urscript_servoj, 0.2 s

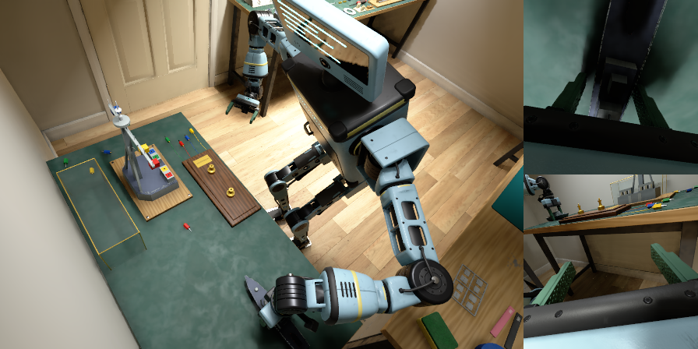R joints 96 88 -148 111 48 72 -13, 259 -346 -19, 68 73 0, 73 -68 1, 108. L joints 101 74 -77 100 -97 82 -48, 479 464 17, 0 0 -100, 96 29 0, 67. Torso joints 298. Base. Camera 710 538 889, -36 -48 -80, -90 40 17
servoj([1.6810, 1.5305, -2.5800, 1.9309, 0.8374, 1.2552, -0.2306]) # right
rq_move(4) # right
servoj([1.7609, 1.2996, -1.3434, 1.7375, -1.6995, 1.4329, -0.8385]) # left
rq_move(101) # left
set_torso([0.298])
set_base([0.000, 0.000, 0.0000])

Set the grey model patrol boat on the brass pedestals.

servoj([1.7621, 1.2982, -1.3427, 1.7359, -1.6991, 1.4349, -0.8388]) # left
rq_move(115) # left
set_base([0.000, 0.000, -0.0001])
